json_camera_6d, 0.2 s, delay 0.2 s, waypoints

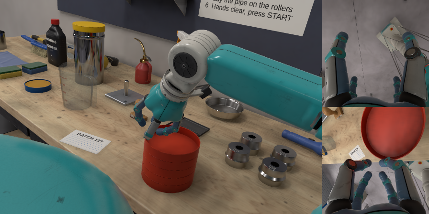R -20 42 584, -35 57 74, -31 67 -67, 26, tips 0 -20 123, 20 0 123, 0 20 123, -20 0 123. L -346 2 370, -11 90 42, 99 6 13, 126, tips 0 73 123, 73 0 123, 0 -73 123, -73 0 123. Camera 1348, 11 -90 -42
{"right": {"position": [-0.020, 0.042, 0.584], "rotation": [0.883, 0.466, 0.058, -0.311, 0.673, -0.671], "gripper": 0.026, "thumb": [0.000, -0.020, 0.123], "index": [0.020, 0.000, 0.123], "middle": [0.000, 0.020, 0.123], "ring": [-0.020, 0.000, 0.123]}, "left": {"position": [-0.346, 0.002, 0.370], "rotation": [-0.089, -0.432, 0.898, 0.990, 0.058, 0.126], "gripper": 0.126, "thumb": [0.000, 0.073, 0.123], "index": [0.073, 0.000, 0.123], "middle": [0.000, -0.073, 0.123], "ring": [-0.073, 0.000, 0.123]}}

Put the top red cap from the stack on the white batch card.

{"right": {"position": [-0.018, 0.055, 0.595], "rotation": [0.879, 0.475, 0.048, -0.323, 0.665, -0.674], "gripper": 0.026, "thumb": [0.000, -0.020, 0.123], "index": [0.020, 0.000, 0.124], "middle": [0.000, 0.020, 0.124], "ring": [-0.020, 0.000, 0.124]}, "left": {"position": [-0.346, 0.002, 0.370], "rotation": [-0.089, -0.432, 0.897, 0.990, 0.058, 0.126], "gripper": 0.126, "thumb": [0.000, 0.073, 0.123], "index": [0.073, 0.000, 0.123], "middle": [0.000, -0.073, 0.123], "ring": [-0.073, 0.000, 0.123]}}
